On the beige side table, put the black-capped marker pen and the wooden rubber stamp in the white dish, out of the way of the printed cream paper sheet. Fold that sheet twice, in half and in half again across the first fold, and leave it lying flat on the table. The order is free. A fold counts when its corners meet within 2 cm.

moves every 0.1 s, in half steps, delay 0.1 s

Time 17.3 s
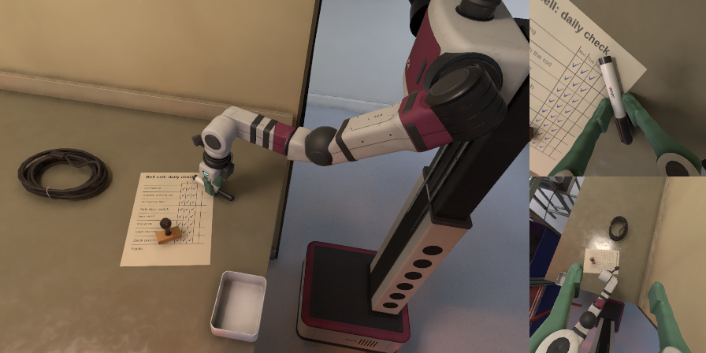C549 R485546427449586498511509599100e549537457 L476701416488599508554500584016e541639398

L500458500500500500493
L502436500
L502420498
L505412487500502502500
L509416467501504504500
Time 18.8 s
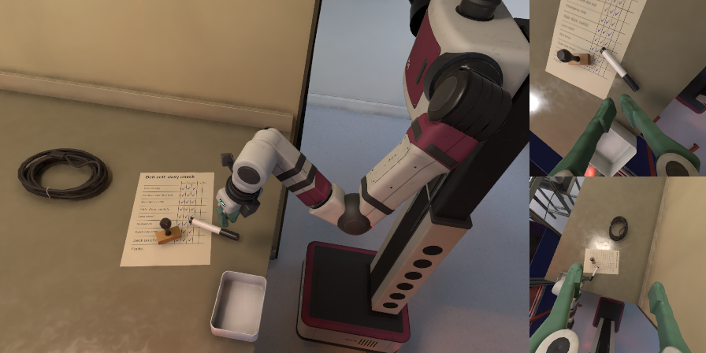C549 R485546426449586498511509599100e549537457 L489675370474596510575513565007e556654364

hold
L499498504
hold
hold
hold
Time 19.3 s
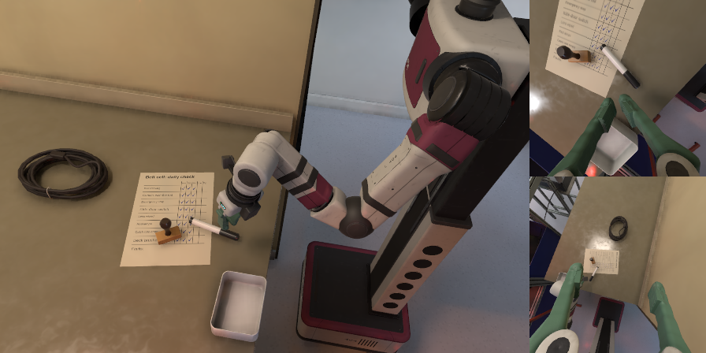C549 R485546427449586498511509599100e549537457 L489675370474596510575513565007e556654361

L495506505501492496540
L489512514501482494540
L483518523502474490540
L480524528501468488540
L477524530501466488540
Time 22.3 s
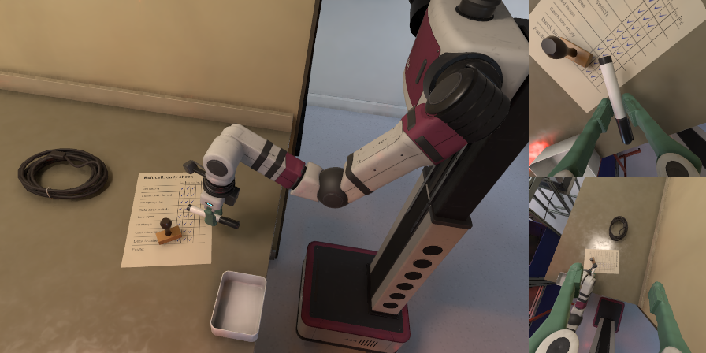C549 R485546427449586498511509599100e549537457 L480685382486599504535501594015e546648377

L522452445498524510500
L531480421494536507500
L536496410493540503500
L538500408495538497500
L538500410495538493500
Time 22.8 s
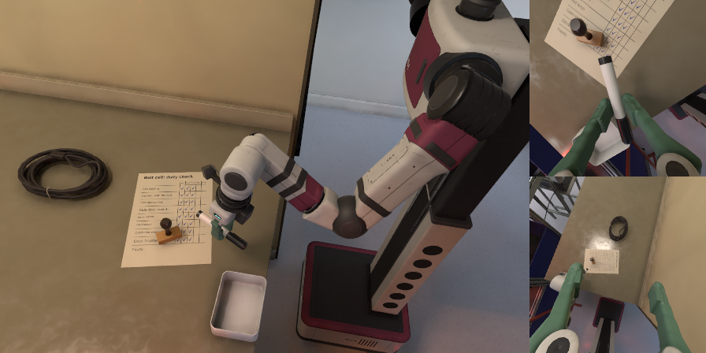C549 R485546426449586498511509599100e549537457 L487677363480598505559507580015e552651360

L536502410496540489500
L535502411499540487500
L535502413501538488500
L533510421502532492500
L528522436501526496500
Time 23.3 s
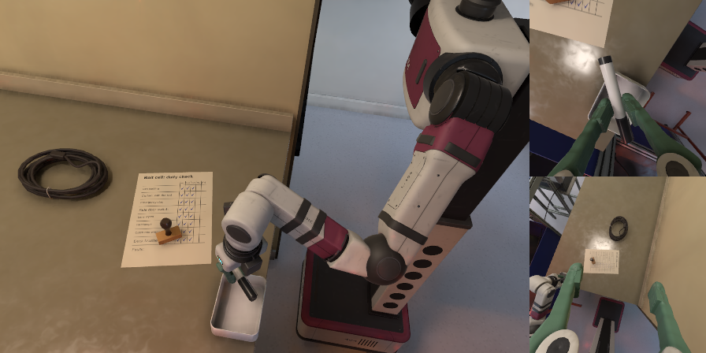C549 R485546427449586498511509599100e549537457 L497678338493599508585501553015e560642331

L516532463500516498500
L505536487
L500524502
hold
hold
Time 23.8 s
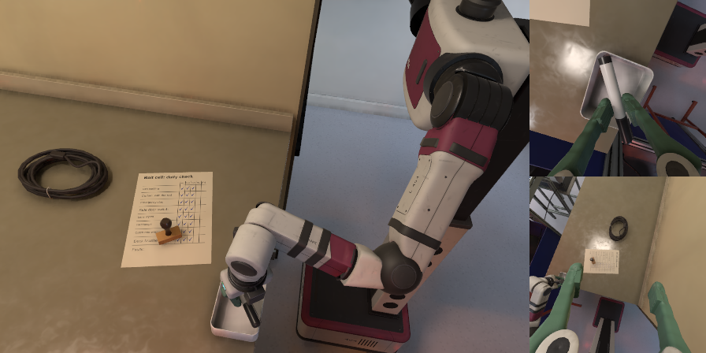C549 R485546427449586498511509599100e549537457 L500685331495599510589500545015e564640326

hold
L494514499
L488530499
L489536502
L496536501
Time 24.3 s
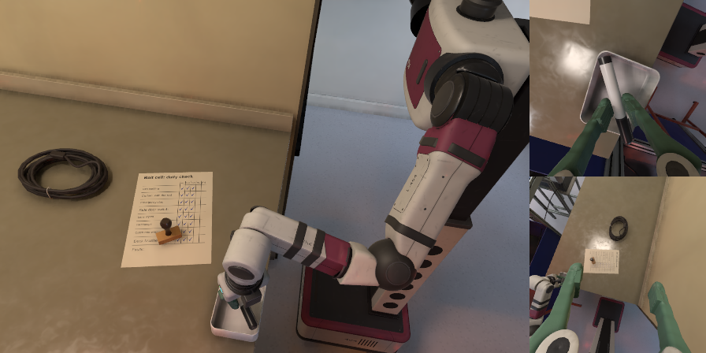C549 R485546426449586498511509599100e549537457 L498689331496599510589499545015e562641329

L500534500
L502532500
L502532500
L500528500500500500512
L500516500
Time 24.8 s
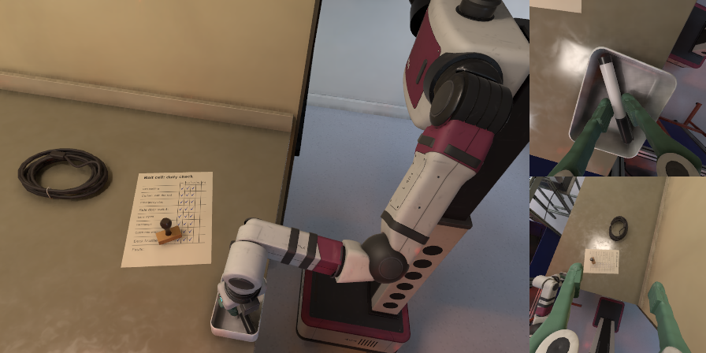C549 R485546426449586498511509599100e549537457 L498699331496599510589500545015e562645333

hold
hold
hold
hold
hold
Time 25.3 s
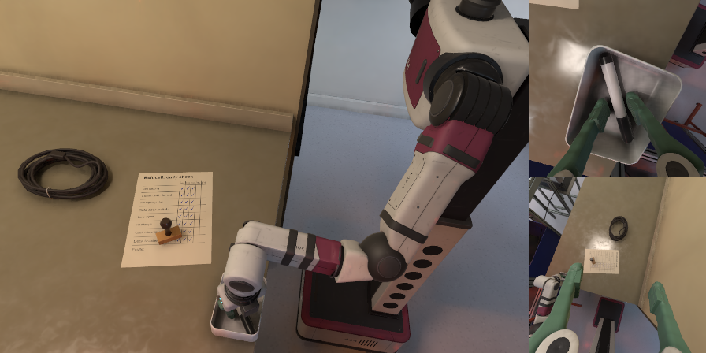C549 R485546427449586498511509599100e549537457 L498700331496599510589499545027e562645334

hold
L500480500
L500458500
L500438500
L500422502500500500500
L492418510500496500500
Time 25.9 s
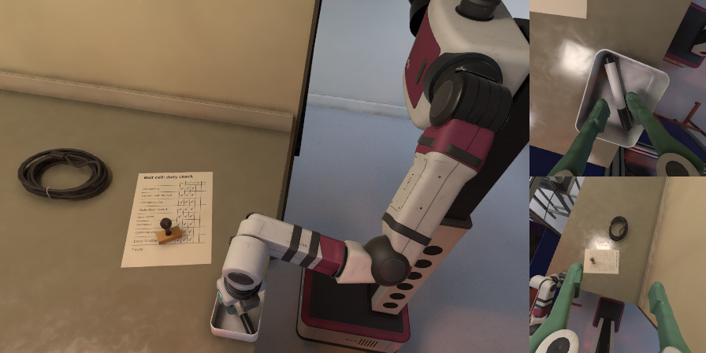C549 R485546427449586498511509599100e549537457 L498692331495599510589500545027e562643331

L479426522500488502500
L461452541499474504500
L445480558497462505528
L436496568494456507500
L436498570494456509500
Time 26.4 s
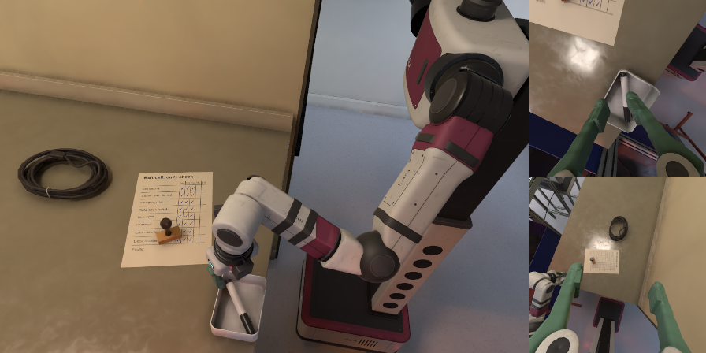C549 R485546426449586498511509599100e549537457 L490676340490599507579504561027e554641334

L436498570496456509500
L436498568496456509500
L439498567494456509500
L436498568494456509500
L436498568494456509500
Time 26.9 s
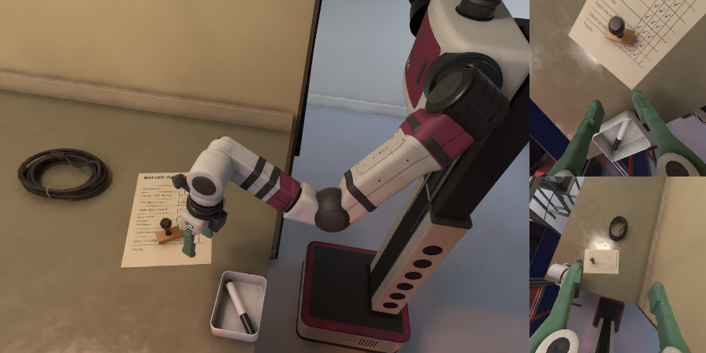C549 R485546427449586498511509599100e549537457 L473676359482598496547512588050e540643360

R500500502 L439498567494456509500
L447498558496462509500
L457498546496470507500
L471500531497480505500
L482500517499488504500
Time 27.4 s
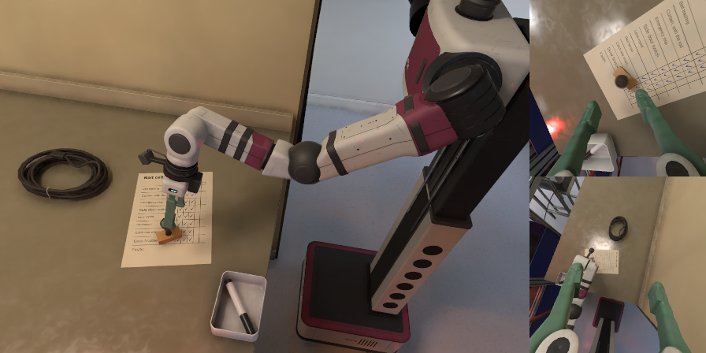C549 R485546427449586498511509599100e549537457 L457675376479597485510518598055e529632380

L492500509500494502500
L498500502500498502500
L500500500
hold
L500502500
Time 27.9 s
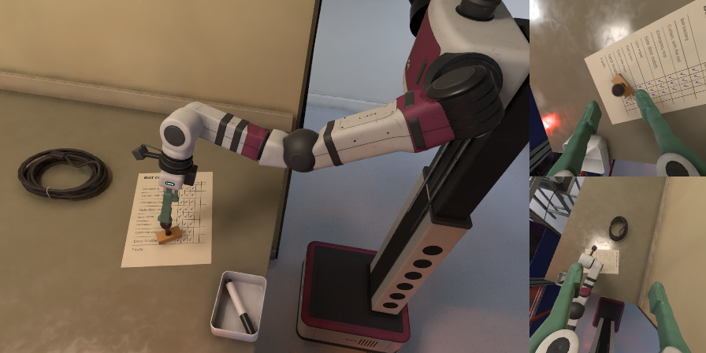C549 R485546426449586498511509599100e549537457 L455675378479596483504519598055e527629383

L497518497
L491536494498500498500
L487544493
L489546494500500500461
L491540492500500502500
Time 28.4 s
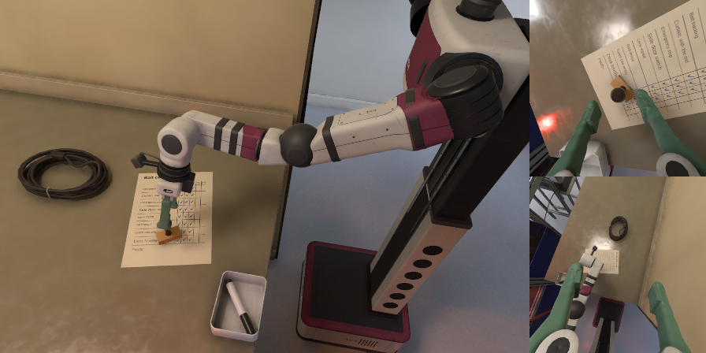C549 R485546427449586498511509599100e549537457 L453682377480596482504519598055e525625384

L493532492499500504500
L497518497
hold
hold
L500500500
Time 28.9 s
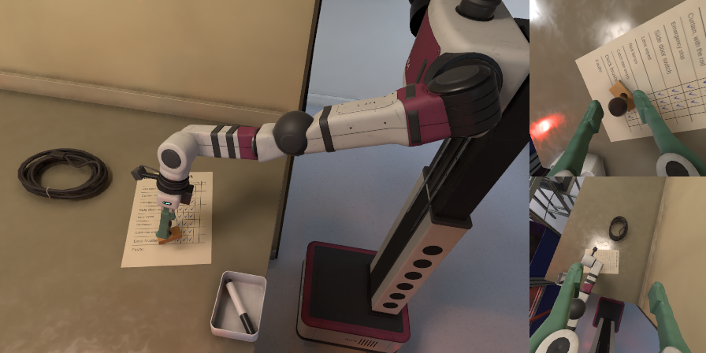C549 R485546427449586498511509599100e549537457 L452689376478596482504520598044e523620386

hold
hold
hold
L500480500
L500456498500500498500
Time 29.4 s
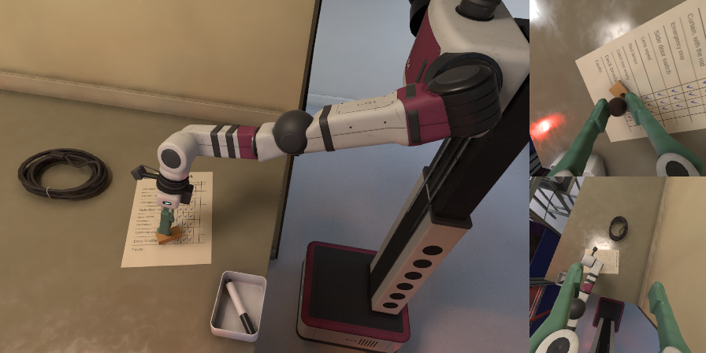C549 R485546427449586498511509599100e549537457 L452689376478596482504520598025e523620386

L505434495
L512422492500504498500
L524442483500518498500
L536470473498536498500
L546490465498546498500
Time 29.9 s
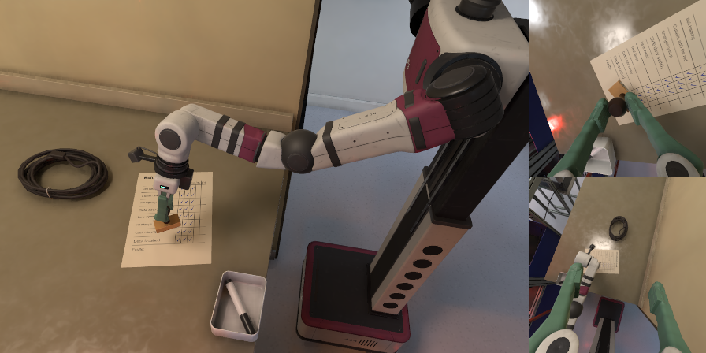C549 R485546427449586498511509599100e549537457 L454673374478596483510519598024e527629380

L551498462500548498500
L554502460500548498500
L554504460500548500500
L553504462500548500500
L553504462500548498500
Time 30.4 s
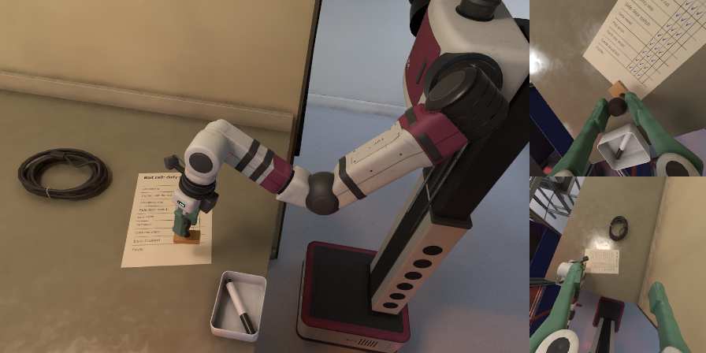C549 R485546426449586498511509599100e549537457 L468672364472596494551520584024e540643365

L551504462500548498500
L552504460500548498500
L554502460500548498500
L554502460500548500500
L554502460502548500500
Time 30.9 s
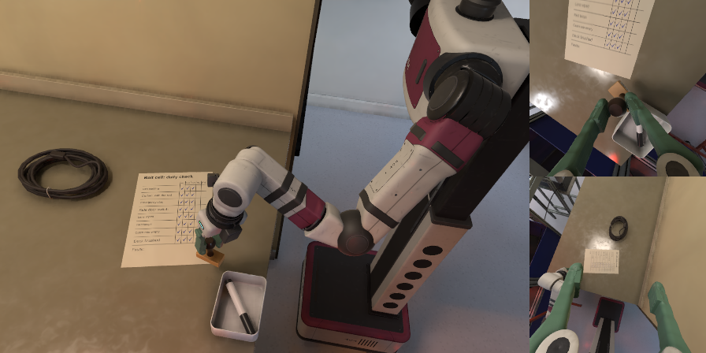C549 R485546427449586498511509599100e549537457 L482673353473596506583520553024e553647345

L555502463502548498500
L555502463500546498500
L551502464500544500500
L541500470502538500500
L534500477502530498500
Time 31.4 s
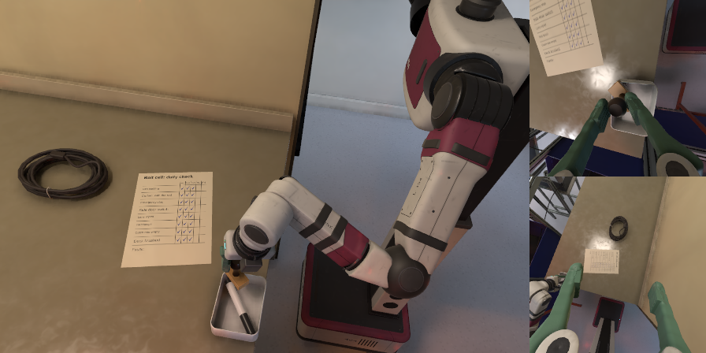C549 R485546426449586498511509599100e549537457 L497674342478596517597520512024e568638322

L522500484500520500500
L512500490500512500500
hold
hold
L500500500
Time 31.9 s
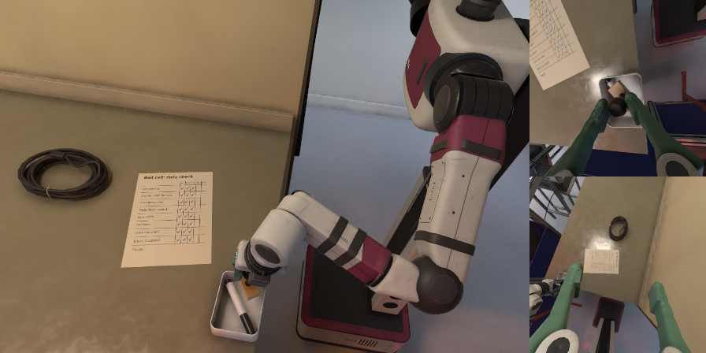C549 R485546427449586498511509599100e549537457 L502674338482596521598520495024e573631315

hold
L502502500
L502514500
L502528500
L502534500
L502534500500498500500
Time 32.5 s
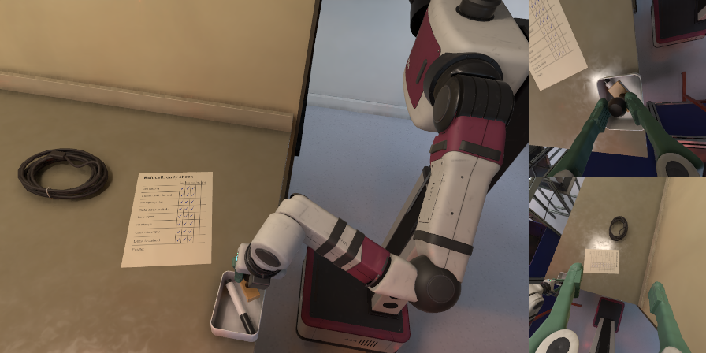C549 R485546427449586498511509599100e549537457 L502677338482596521598520495024e573634317

L502532500
L500532500
L500532500
L500526500500500500516
L500514500
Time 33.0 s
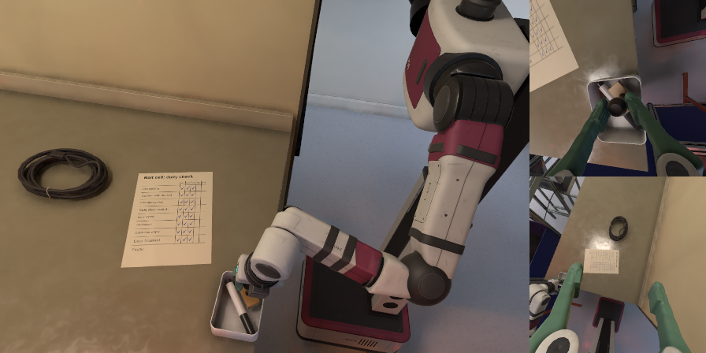C549 R485546427449586498511509599100e549537457 L503687338482596521598519496024e574640322

hold
L500500500
hold
hold
hold
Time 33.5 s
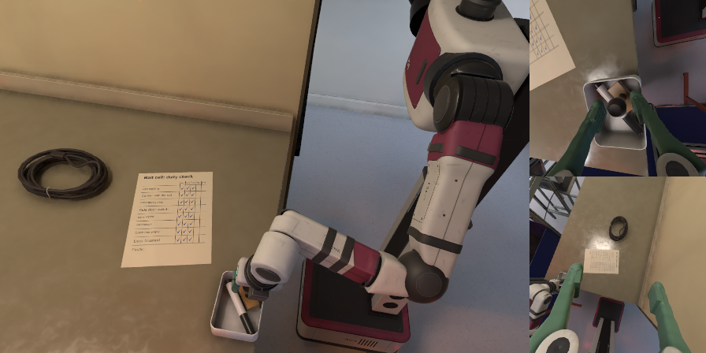C549 R485546427449586498511509599100e549537457 L503689338482596521598519496041e574641323

hold
L505480495500500502500
L508456491497500505500
L509442496497496505500
L503438505497488505500
L488462526496468501500
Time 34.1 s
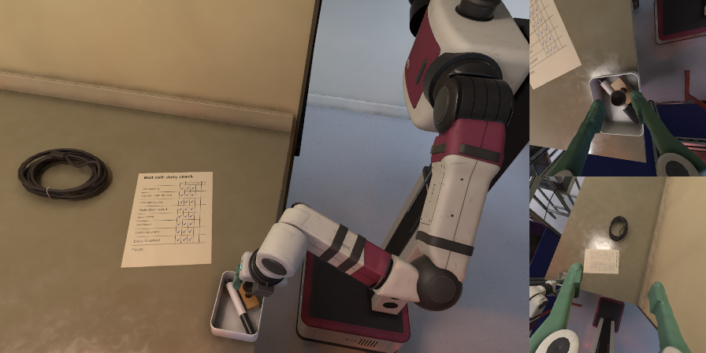C549 R485546427449586498511509599100e549537457 L504680337479596519597522497041e577635317

L469492549495452497500
L458506563497444495500
L457508568497440493500
L459510569499440494500
L463508570503442495500
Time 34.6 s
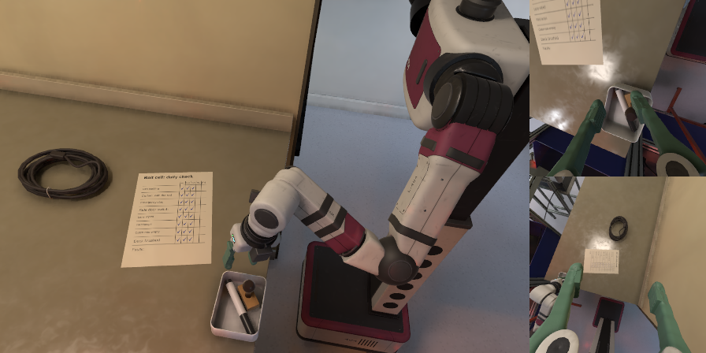C549 R485546427449586498511509599100e549537457 L496676349475597506590521538041e566649338

L465508568506442493500
L465508566508440491500
L461506567512440492500
L459506567514442491500
L459506567513442488500
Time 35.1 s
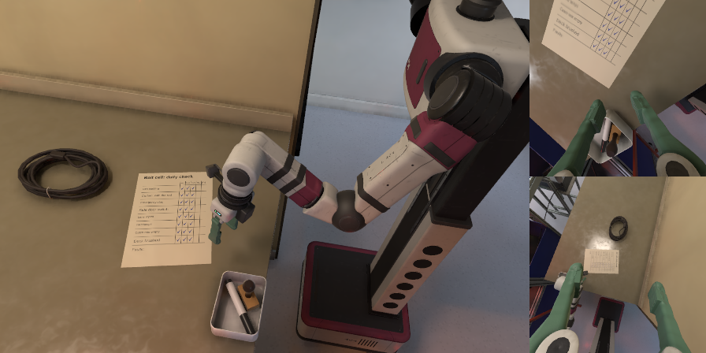C549 R485546427449586498511509599100e549537457 L486679368481598500556511582041e551651366

L461506565510440490500
L464506562508440490500
L467508560506444489520
L467514556504458491500
L469522551502474490500
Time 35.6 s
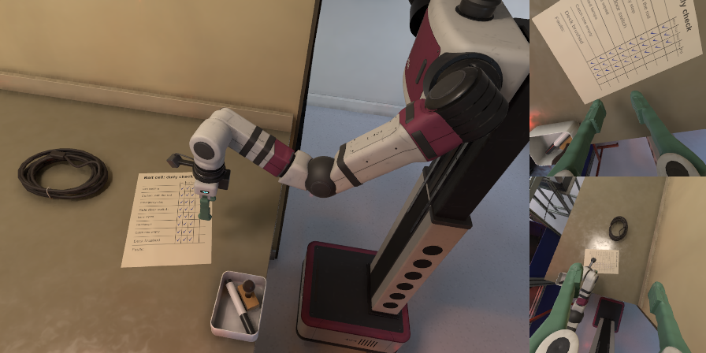C549 R485546427449586498511509599100e549537457 L475681386492600501504500600041e539642380

L475526540500488492500
L482526527499498494500
L491516514501500496500
hold
hold
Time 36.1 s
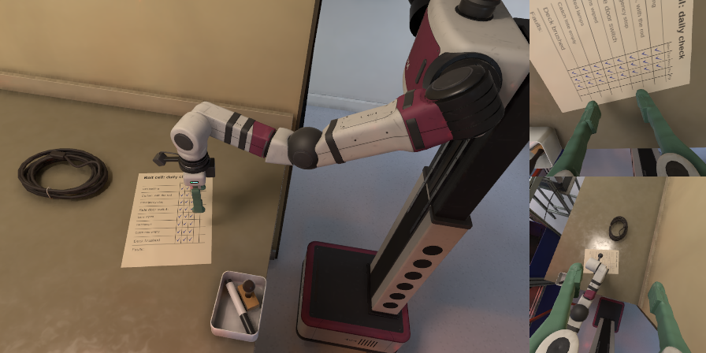C549 R485546427449586498511509599100e549537457 L470687395501600500491500600060e530631388

hold
hold
hold
L500518502
L500536502
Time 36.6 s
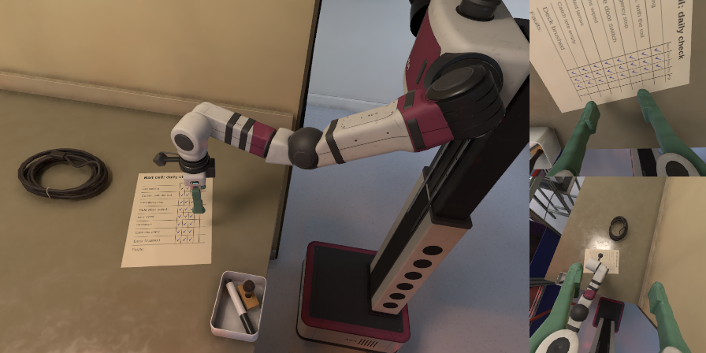C549 R485546427449586498511509599100e549537457 L470687395500600500491500600061e530631388

L500544502
L500544500
L500538500500502502500
L498530502
L500526500502500502500
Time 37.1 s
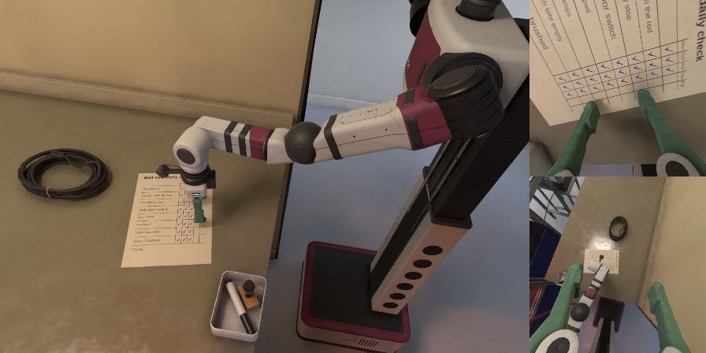C549 R485546427449586498511509599100e549537457 L470698396500600500492500600061e529629389

L502522500501500504500
L517514497500500502500
L535510497500500498500
L546510496501500496500
L550510494
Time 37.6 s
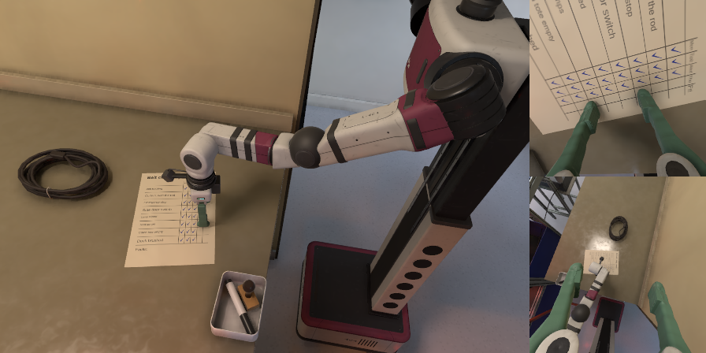C549 R485546427449586498511509599100e549537457 L473702396498600500492500600061e533634389

L552508495
L554508495
L554508495
L552508495
L552508495
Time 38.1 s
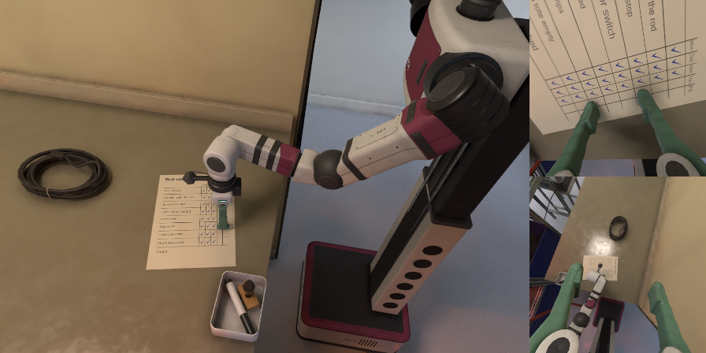C549 R485546427449586498511509599100e549537457 L486702394499600500492500600061e547647387

L552508495
L546508496
L538506496
L523494497
L507478497500498498490
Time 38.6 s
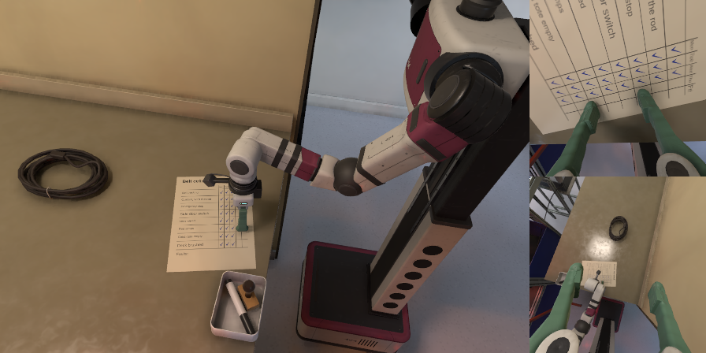C549 R485546427449586498511509599100e549537457 L498702393499600500493500600061e558653389

L488466497500498498480
L474462498
L458464497
L446468495
L444472494
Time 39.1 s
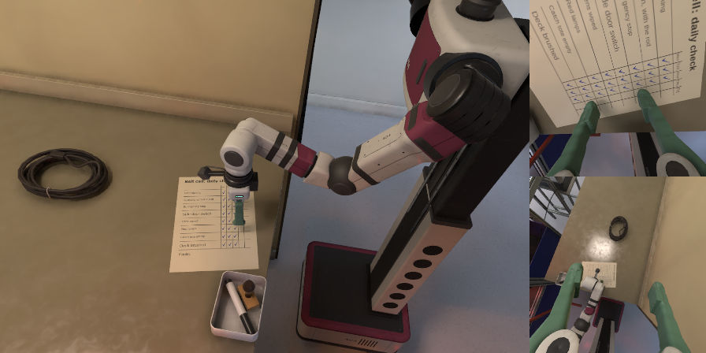C549 R485546427449586498511509599100e549537457 L493693393500600500492500600061e552650387

L448474495
L460478496
L472484498
L486490499
hold
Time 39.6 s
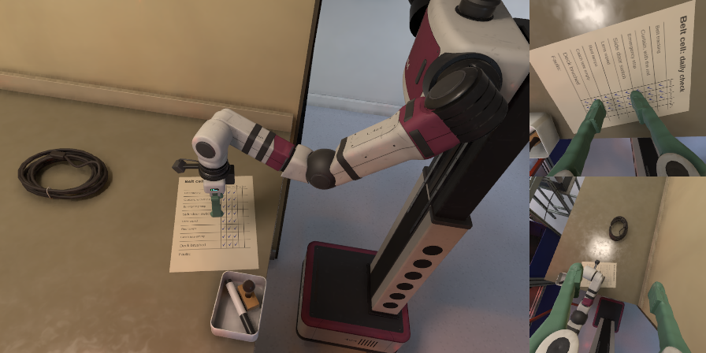C549 R485546427449586498511509599100e549537457 L481687391501600500492500600041e540643385

hold
hold
L500520500
L500538502
L500546502500502500500
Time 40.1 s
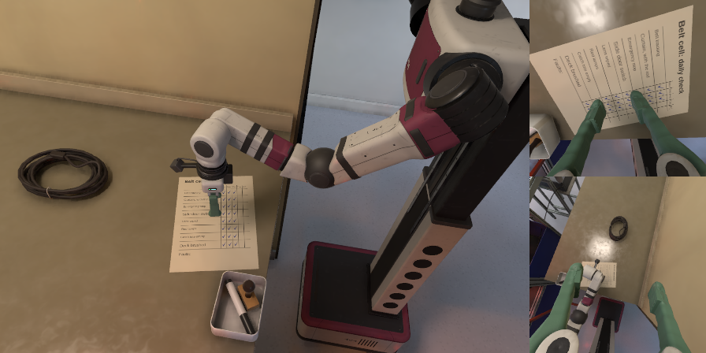C549 R485546427449586498511509599100e549537457 L480688391500600500492500600041e540642385

L500544502
L500538502
L500530500
L500526500
L500522500
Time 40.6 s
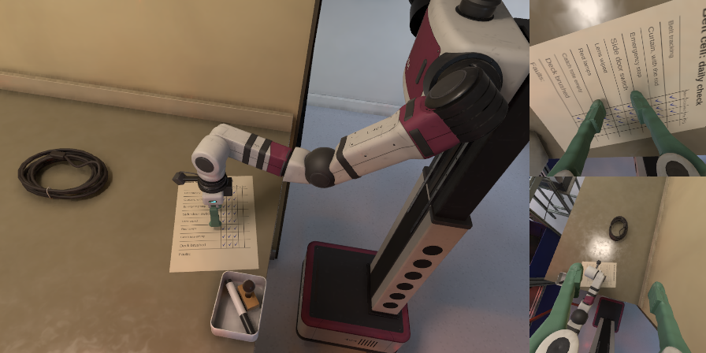C549 R485546427449586498511509599100e549537457 L480699392501600500492500600041e540643385

L500512500
L502508500
hold
hold
L502508500500500500490
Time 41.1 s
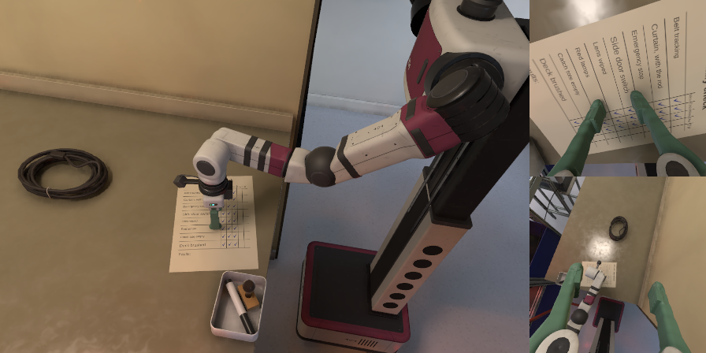C549 R485546427449586498511509599100e549537457 L480702392500600500493500600040e540642385

L502508500500500500490
L502508500500500498490
hold
L500508498500500500490
hold
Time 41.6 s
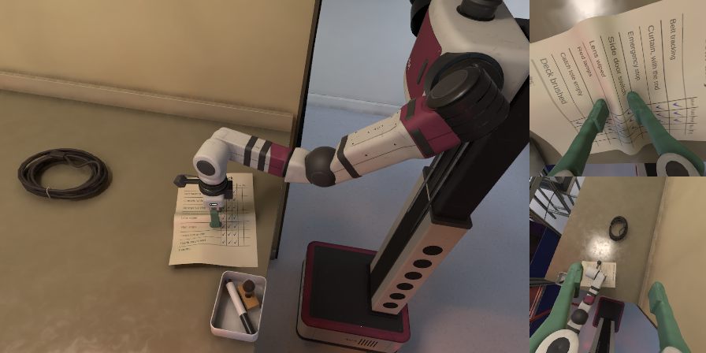C549 R485546427449586498511509599100e549537457 L480702392500600500493500600031e540642386

hold
hold
hold
hold
L500506500500500498490
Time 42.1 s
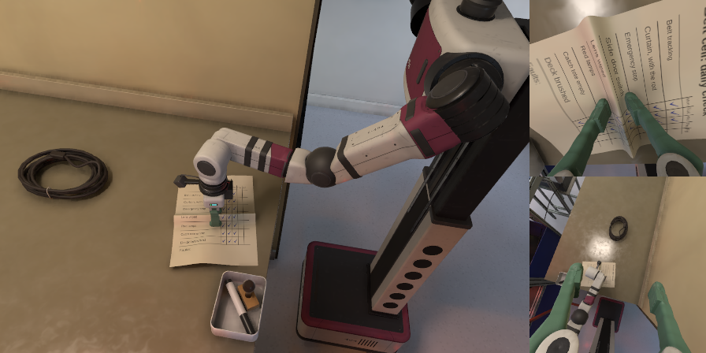C549 R485546427449586498511509599100e549537457 L480702392499600500493500600024e541643386

L500506500500500498490
L500506498500500500490
hold
hold
hold
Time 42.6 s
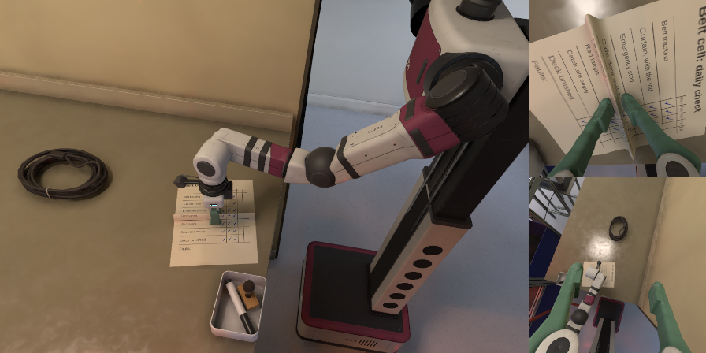C549 R485546427449586498511509599100e549537457 L480702392499600500493500600014e541643386

hold
hold
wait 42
L500500500500500498495
L500494500500500498495
L500490500500500500495
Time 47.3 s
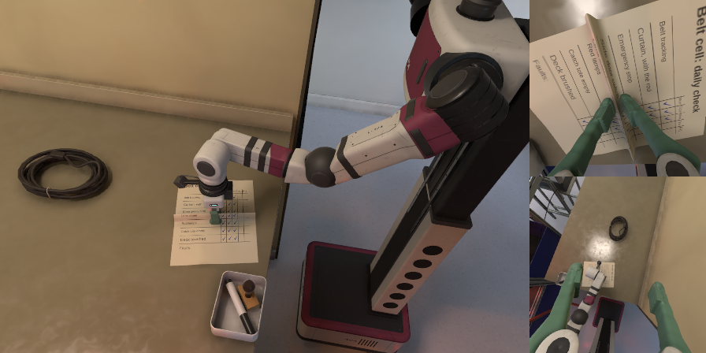C549 R485546427449586498511509599100e549537457 L480702392500600500493500600010e540642385

hold
L502486500
L502468500
L500446500500500502500
L500426500501500504500
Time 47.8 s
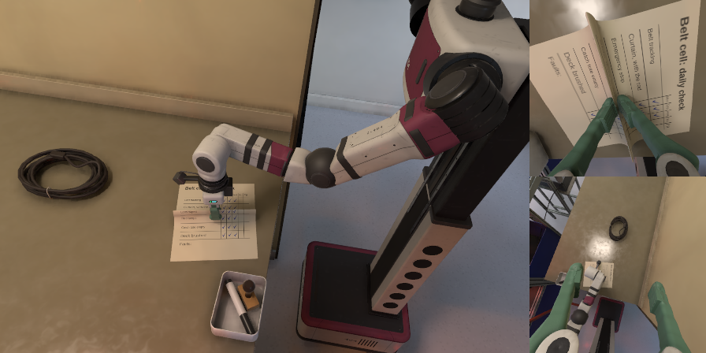C549 R485546427449586498511509599100e549537457 L480698392500600500493500600002e541643385

L499420504503500507500
L500422510507500508500
L501436516516500510500
L498460518529502508500
L498476518536502504500
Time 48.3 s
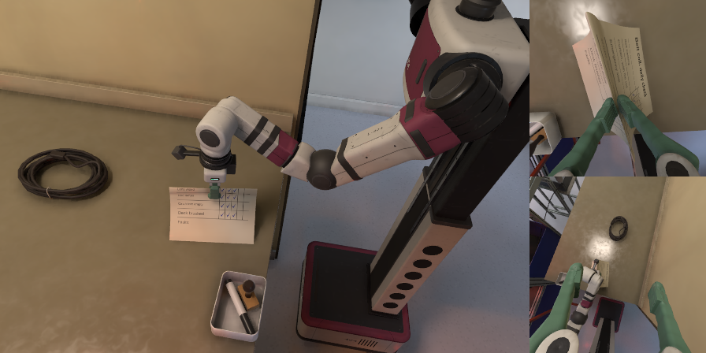C549 R485546427449586498511509599100e549537457 L480678394492599507493493599002e541644384

L498480518538502496500
L496482520539502492500
L495484523537502492500
L496484526538502494500
L498482526539500498500
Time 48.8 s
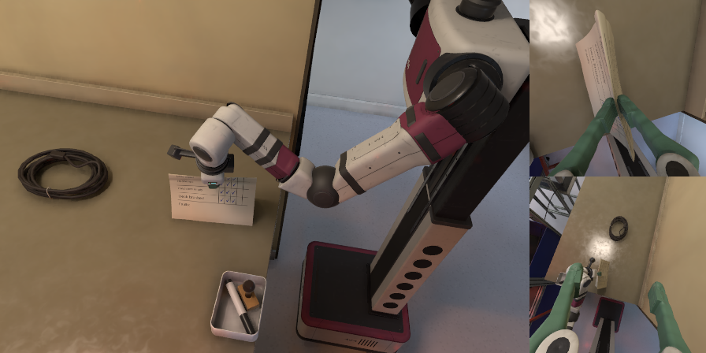C549 R485546426449586498511509599100e549537457 L479672399495592539494460592002e540643372

L499484524538500502500
L499486522536500504500
L498486518532498503500
L497488512524498501500
L498494508514500501500
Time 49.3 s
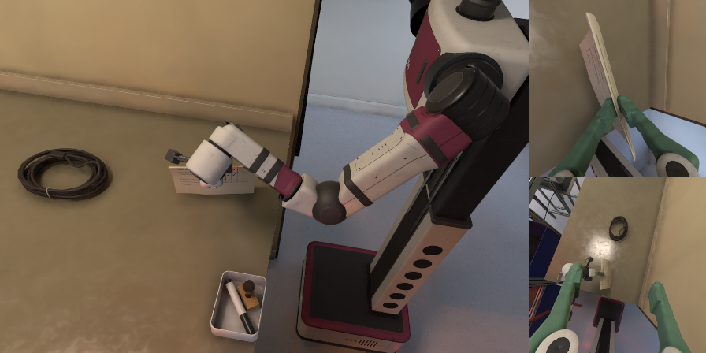C549 R485546426449586498511509599100e549537457 L479668406495574567494433574002e541644362

L499498504506500501500
hold
hold
hold
hold
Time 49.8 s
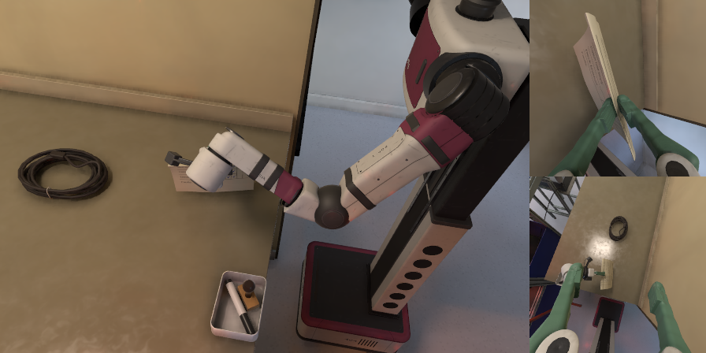C549 R485546427449586498511509599100e549537457 L479667407494569572495428569002e542644360

hold
hold
hold
hold
hold
hold
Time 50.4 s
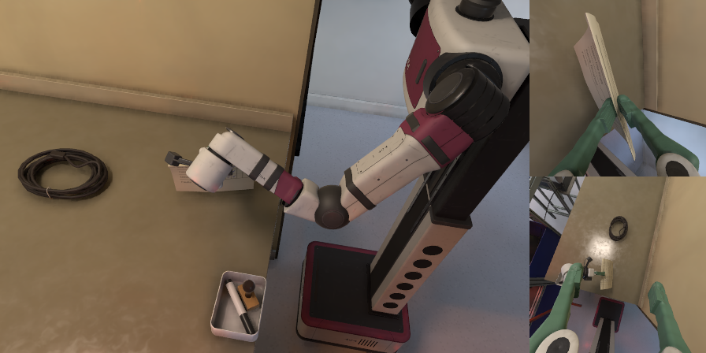C549 R485546427449586498511509599100e549537457 L479667407494569572495428569002e542644360

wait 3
L501520496
L502542490
L503556484
L502562480
L503560478
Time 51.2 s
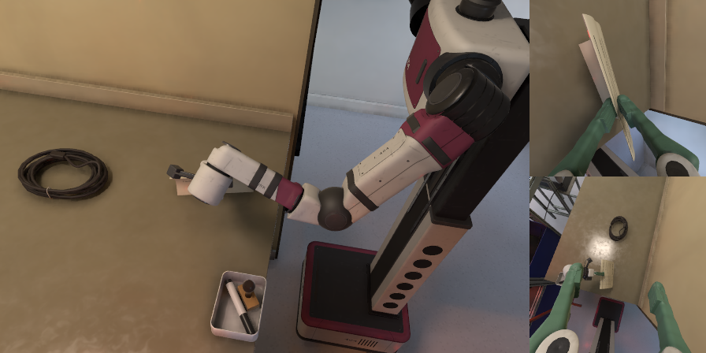C549 R485546427449586498511509599100e549537457 L479677404495569572495428569002e544645360

L504554474
L502548472
L502544472
L502540470
L503538468
